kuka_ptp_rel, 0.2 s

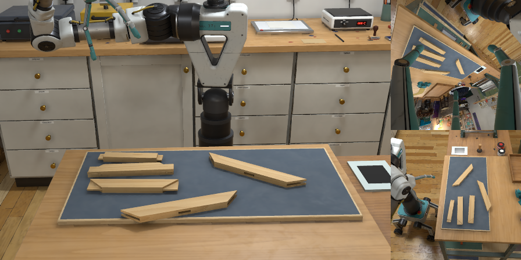R joints 72 73 -17 116 -57 110 128, 339 -254 330, 14 46 -87, -32 86 40, 175, tips 0 -96 200, 83 48 200, -83 48 200. Torso joints 280. Camera 1639 150 692, -89 -13 -44, -14 99 -1

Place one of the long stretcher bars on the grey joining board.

PTP_REL {A1 7.31, A2 -5.13, A3 -8.74, A4 -1.39, A5 -0.46, A6 0.63, A7 0.36}
